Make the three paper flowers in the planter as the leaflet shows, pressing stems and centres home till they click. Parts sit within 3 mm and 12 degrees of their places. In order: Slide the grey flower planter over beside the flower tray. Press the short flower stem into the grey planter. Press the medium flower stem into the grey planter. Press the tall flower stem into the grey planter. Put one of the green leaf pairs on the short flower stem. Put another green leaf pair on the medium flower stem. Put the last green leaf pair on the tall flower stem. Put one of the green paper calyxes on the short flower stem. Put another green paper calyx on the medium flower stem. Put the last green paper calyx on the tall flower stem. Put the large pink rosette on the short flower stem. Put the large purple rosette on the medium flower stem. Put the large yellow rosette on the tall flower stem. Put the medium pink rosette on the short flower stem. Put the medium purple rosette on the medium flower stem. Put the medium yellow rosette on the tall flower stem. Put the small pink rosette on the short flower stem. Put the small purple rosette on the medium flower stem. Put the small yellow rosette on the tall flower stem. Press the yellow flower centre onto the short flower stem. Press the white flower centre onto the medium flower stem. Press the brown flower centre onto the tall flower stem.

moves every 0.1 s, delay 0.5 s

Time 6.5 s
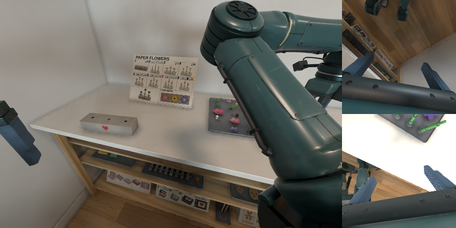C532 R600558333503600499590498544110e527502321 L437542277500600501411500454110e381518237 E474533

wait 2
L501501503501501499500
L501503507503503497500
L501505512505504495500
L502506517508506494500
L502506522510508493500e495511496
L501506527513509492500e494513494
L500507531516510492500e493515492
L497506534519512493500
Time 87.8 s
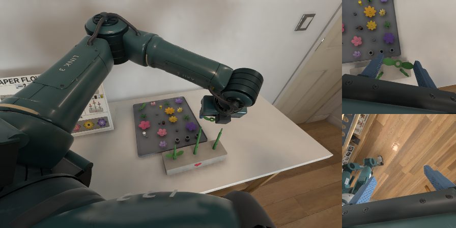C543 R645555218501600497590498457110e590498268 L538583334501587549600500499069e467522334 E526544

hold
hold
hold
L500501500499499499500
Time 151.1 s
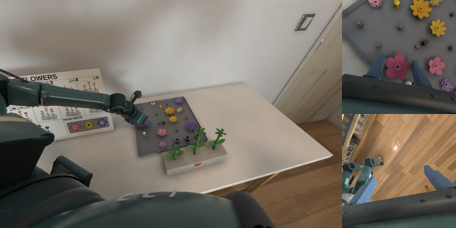C543 R645555218501600497590498457110e590499268 L468625368530587539579500439057e395541312 E526544

L505490494500505500500
L510480487500510500500
L514477482500517500500
L516481478500523500500
L518483476500526499500
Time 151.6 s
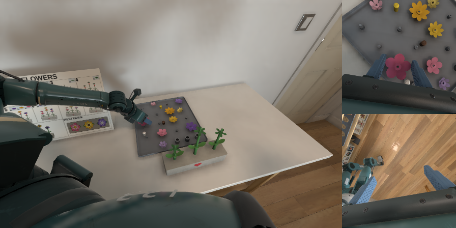C543 R645555218501600497590498457110e590499268 L468623368530587539579500439057e395541312 E526544

L519483476500527499500
L518484476500527500500
Re500500500 L518485475500527500500e504493505
L518485475499527500500
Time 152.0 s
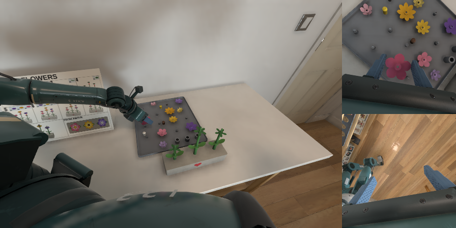C543 R645555218501600497590498457110e590499268 L472616363535587534570500428057e392540309 E526544

L517485475500527500500
L517486473500527500500
L517486473500527500500
L517487473500527500500
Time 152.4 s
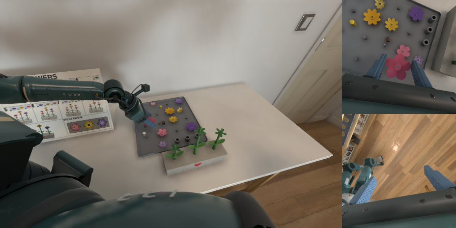C543 R645555218501600497590498457110e590499268 L481609353546587518536500407057e392539308 E526544

L517488474500526500500
L516488474500526500500
L516488474499527500500
L516489473499527500500e524491518
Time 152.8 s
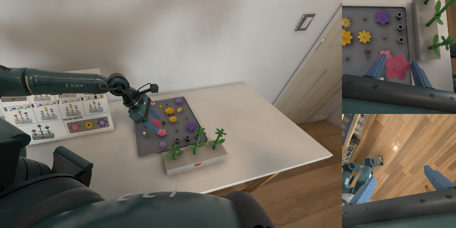C543 R645555218501600497590498457110e590499268 L489602341549587498496500400057e395536312 E526544

L517490473500526500500e526490518
L517493473500524500500e527492517
L516497475500521500500
L511504482500513500500
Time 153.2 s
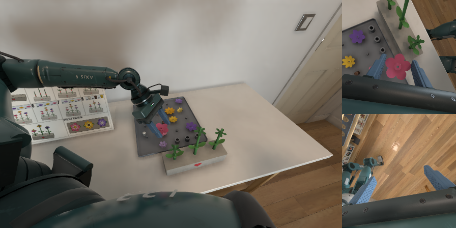C543 R645555218501600497590498457110e590499268 L496597329544587479457500410057e401534318 E526544

L507510491500505500500
L503509496
hold
hold
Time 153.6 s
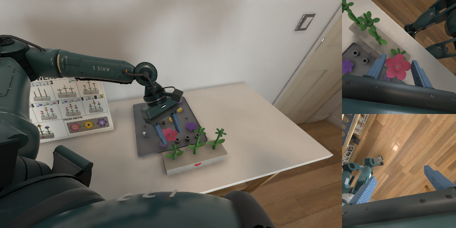C543 R645554218501600497590498457110e590499268 L504592317532587463426499433057e412530326 E526544

hold
hold
L500501501
L500503501
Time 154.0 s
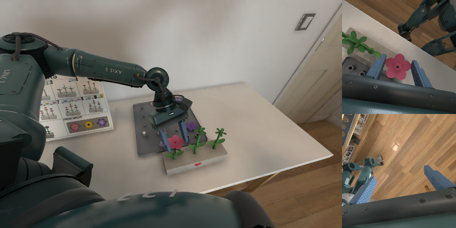C543 R645554218501600497590498457110e590498268 L508595312527587460418499443057e419530329 E526544

L500505500
L500506500
L500506500
L500506500
L500506500
L500506500
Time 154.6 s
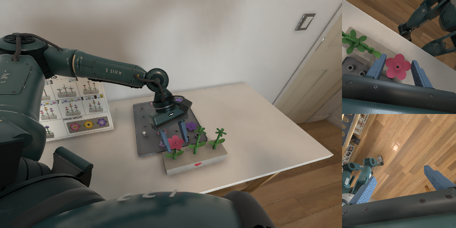C543 R645554218501600497590498457110e590498268 L508595312527587460418499443057e418531329 E526544

L500506500
L500506500
L500505500
L500504500
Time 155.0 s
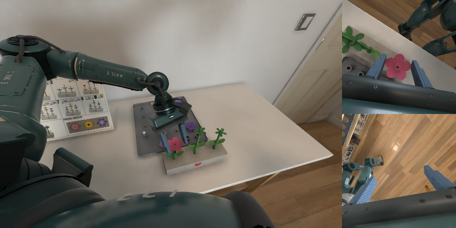C543 R645554218501600497590498457110e590498268 L508598312527587460418500443057e419532330 E526544

hold
hold
hold
L500499500500500500514
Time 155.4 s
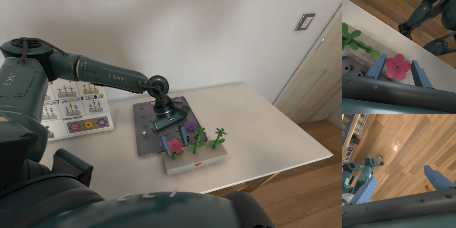C543 R645554218501600497590498457110e590498268 L508600312527587460418499443057e419533330 E526544

L500499500500500500512
hold
hold
L499496504
L497487512
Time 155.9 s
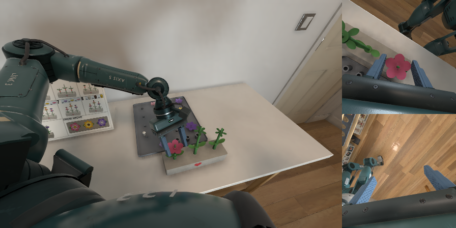C543 R645554218501600497590498457110e590498268 L508601312527587460418499443057e419533330 E526544

L500481523500496500500
L508483538500489500500
L517491549500483500505e509494504
L524502552500481500500e518498508
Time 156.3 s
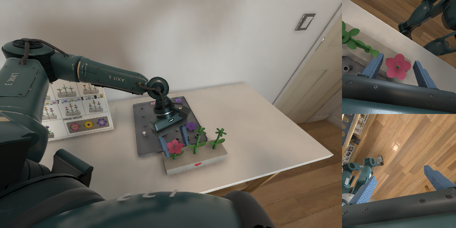C543 R645554218501600497590498457110e590498268 L508601312527587460418499443069e419533330 E526544

L528512551500480500500e524502510
L529520549500479500497
L528525546500479500500
L526532543501479500500
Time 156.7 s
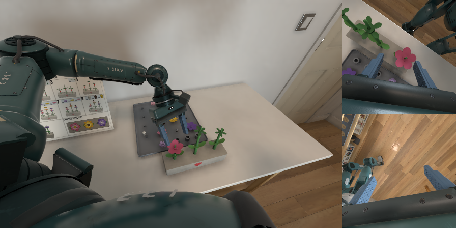C543 R645554218501600497590498457110e590498268 L508595322531587462423500437069e418532329 E526544

L522537536501480500500
L516539526501483500500
L510536516501488500500
L504528507501494499500
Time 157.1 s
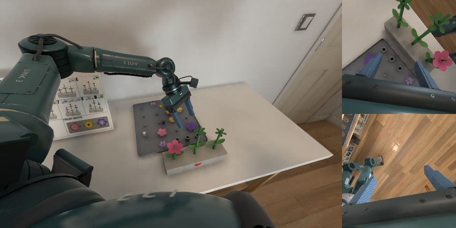C543 R645554218501600497590498457110e590499268 L519599345540587472445499417071e428532333 E526544

L501519502
hold
hold
L500500500
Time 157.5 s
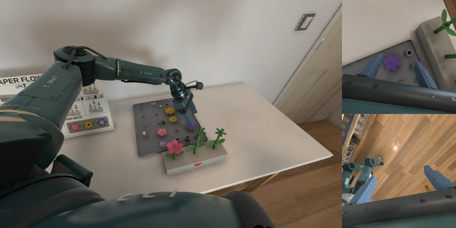C543 R645554218501600497590498457110e590499268 L528613361546587485471499404071e439540336 E526544

hold
L499503500
L499508500
L498511500500499501500
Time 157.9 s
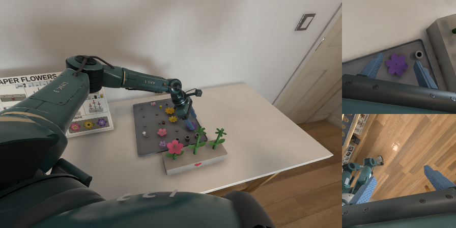C543 R645554218501600497590498457110e590499268 L530622363548587488476500403071e441545337 E526544

L498512500
L498512500e503503500
L499510501
L500506500
L501504500
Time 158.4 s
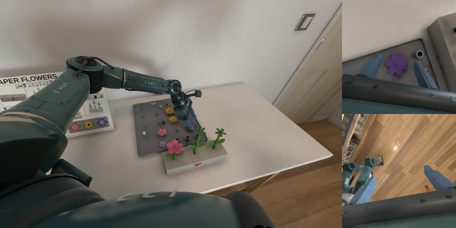C543 R645554218501600497590498457110e590499268 L529623363548587488476500403071e442546337 E526544

L500502500
L500501500
hold
L500500500500500500484
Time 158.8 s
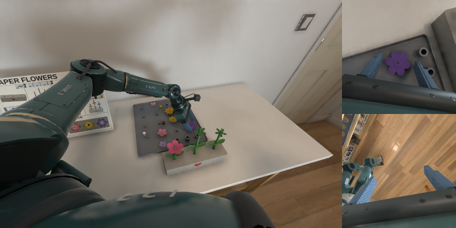C543 R645555218501600497590498457110e590499268 L529629363547587488477499403071e443548336 E526544

L500500500
hold
hold
hold
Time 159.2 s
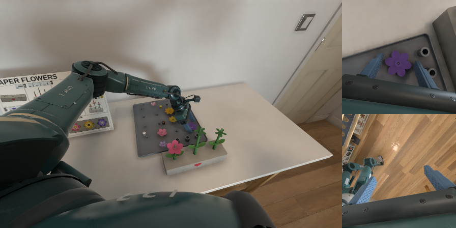C543 R645555218501600497590498457110e590499268 L529630363547587488477499403071e443548336 E526544

L500498500
L500494500
L500490500
L500488500
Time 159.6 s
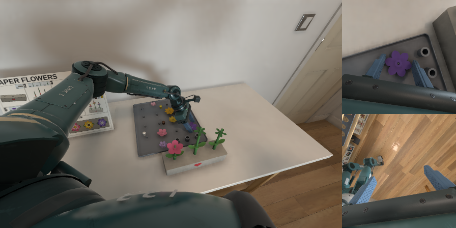C543 R645555218501600497590498457110e590499268 L529630363547587488477499403059e443548336 E526544

L500488500
L500490500
L500493500
hold
L500500500
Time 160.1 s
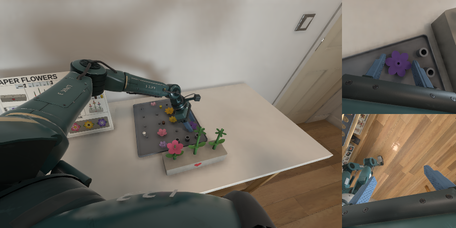C543 R645555218501600497590498457110e590499268 L529628363547587488477500403059e442547337 E526544

hold
L501500500
L502488498
L503473494
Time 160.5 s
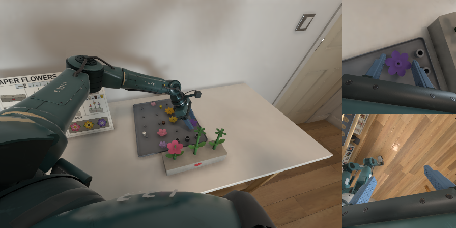C543 R645555218501600497590498457110e590499268 L529623363547587488477500403059e441545337 E526544

L507459486
L512451476
L516451468e500466498
L518456462e503467497
L520460457e509471497
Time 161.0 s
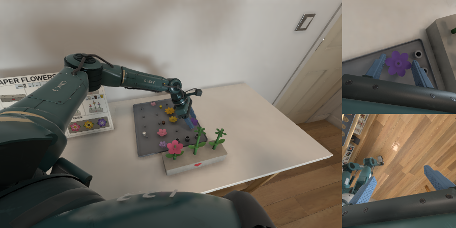C543 R645555218501600497590498457110e590499268 L529619362547587488477500403059e441543337 E526544

L522463455e511472496
L522470456e516474496
L521480460e518479496
L515494472
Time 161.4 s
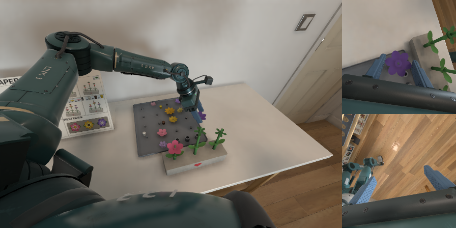C543 R645555218501600497590498457110e590499268 L535599351547587489477500403059e439531336 E526544

L508507485
L503509495499500499500
L501505498
L500501500
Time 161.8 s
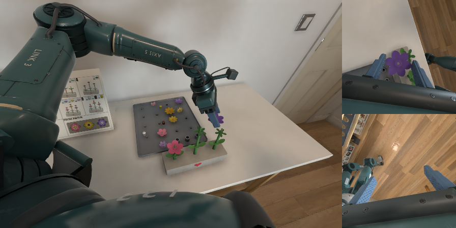C543 R645555218501600497590498457110e590499268 L544585332547588489477500403059e444518334 E526544

hold
hold
L500501500
L501502500
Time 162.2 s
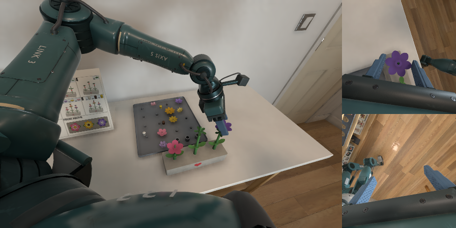C543 R645554218501600497590498457110e590499268 L548586326547587488477499403059e449516334 E526544

L501503500
L500505500
L500506500
L500506500
L500505500
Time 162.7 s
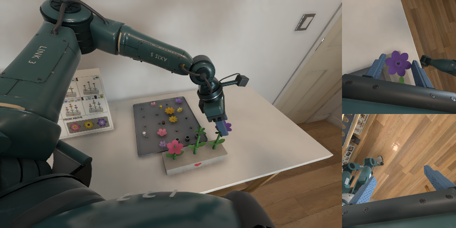C543 R645554218501600497590498457110e590499268 L548586326548587488477499403059e449516334 E526544

L500505500501500500500
L500506500
L500506500
L500506500
